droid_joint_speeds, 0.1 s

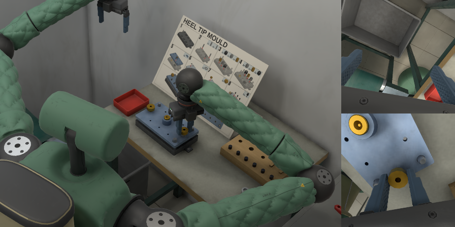R joints 83 33 -65 127 -82 110 -142, 549 -39 77, -1 -1 -100, 84 -54 -1, 29. L joints 95 57 -69 90 93 -115 34, 797 453 189, 0 0 -100, 0 -100 0, 110. Torso joints 455. Camera -594 -631 1283, 65 37 -66, 54 -84 6

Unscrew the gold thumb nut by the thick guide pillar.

[0.00, -0.01, -0.01, -0.01, -0.02, 0.00, 0.00, 0.78, 0.00, 0.00, 0.00, 0.00, 0.00, 0.00, 0.00, 0.00, 0.000]
